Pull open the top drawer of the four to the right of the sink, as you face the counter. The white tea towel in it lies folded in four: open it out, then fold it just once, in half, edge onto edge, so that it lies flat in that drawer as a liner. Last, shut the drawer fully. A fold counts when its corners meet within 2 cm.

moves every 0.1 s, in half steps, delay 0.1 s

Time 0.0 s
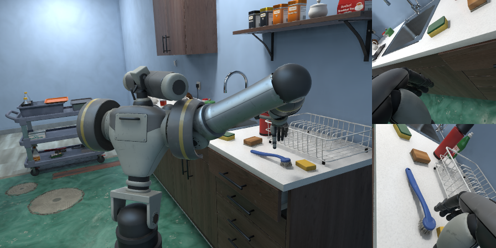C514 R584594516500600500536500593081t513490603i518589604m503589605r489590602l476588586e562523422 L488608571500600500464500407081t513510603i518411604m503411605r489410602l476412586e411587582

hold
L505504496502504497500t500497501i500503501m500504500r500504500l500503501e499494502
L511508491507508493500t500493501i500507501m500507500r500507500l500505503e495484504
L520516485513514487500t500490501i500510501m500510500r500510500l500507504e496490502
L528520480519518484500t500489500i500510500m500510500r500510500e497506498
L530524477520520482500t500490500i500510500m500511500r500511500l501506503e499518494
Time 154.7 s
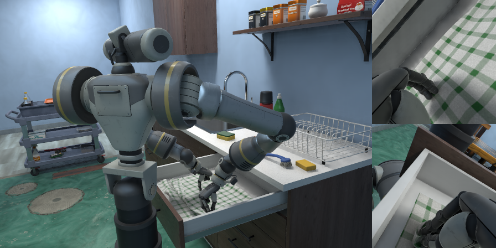C514 R513656495504598483403500477000t512530605i520539604m505538605r492536547l482535543e572563466 L515662558499600504407500464054t513494604i520427605m505427605r492466556l482467550e427576552

hold
hold
L498502499
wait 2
L494478498t500502500i500499500m500499500
L485456497t500505500i500495500m500494500e477470526
L469452506502500501500t500508500i500492500m500492500
L454464514502496504500t500509500i500492500m500492500
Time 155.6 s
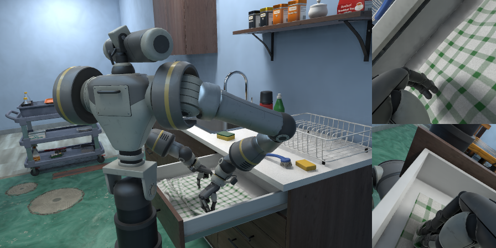C514 R513656495504598483403500477000t512530605i520539604m505538605r492536547l482535543e572563466 L512656558499600504407500464061t513497604i520424606m505424605r492466556l482467550e422571556

L443478526502494504500t500506500m500495500
L436492533505494503500
L433498534505494503500
L433500534505492503500e447486510
L432500536505492503500
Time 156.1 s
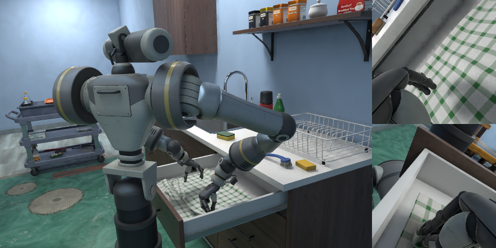C514 R513656495504598483403500477000t512530605i520539604m505538605r492536547l482535543e572563466 L495651566495600508409499458075t513504604i520417605m505417605r492466556l482467550e407567560

L433500534504494505500
L433500534504494505500
L435500535505492503500
L445500530505494503500
L458500522503496502500e473486501
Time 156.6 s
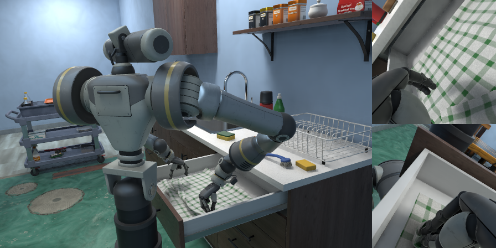C514 R513656495504598483403500477000t512530605i520539604m505538605r492536547l482535543e572563466 L477651576491599512412498452075t513504604i520417605m505417605r492466556l482467550e393565560

L478500511e489488502
R501500498 Le497496501
hold
hold
hold
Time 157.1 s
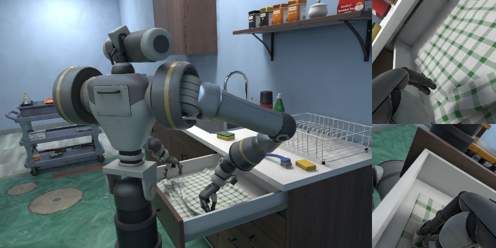C514 R513656495504598483403500477000t512530605i520539604m505538605r492536547l482535543e572563466 L473651578490599512413498451075t513504604i520417605m505417605r492466556l482467550e391563560

hold
hold
L503498499
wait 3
L487512508506498499500t500496500i500503500m500503500
L475524515511494498500t500495501i500502500m500502500r500500499
